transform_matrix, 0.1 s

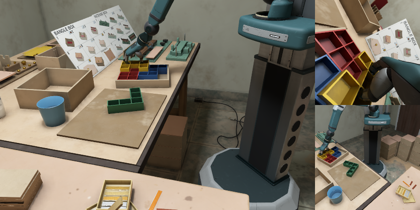R 437 -524 59, -19 -21 -96, 84 -53 -5, 46, tips 15 15 124, 20 76 125, 4 77 125. Base. Camera 982 706 555, -42 -76 -49, -87 50 -3
matrix: 0.501 0.844 -0.193 0.437 0.819 -0.534 -0.209 -0.524 -0.279 -0.053 -0.959 0.059; gripper: 0.046; thumb: 0.015 0.015 0.124; index: 0.020 0.076 0.125; middle: 0.004 0.077 0.125
base: 0.000 0.000 0.000

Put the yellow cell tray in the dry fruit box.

matrix: 0.500 0.845 -0.190 0.437 0.821 -0.533 -0.207 -0.524 -0.276 -0.053 -0.960 0.052; gripper: 0.031; thumb: 0.018 0.058 0.109; index: 0.020 0.048 0.116; middle: 0.005 0.060 0.121
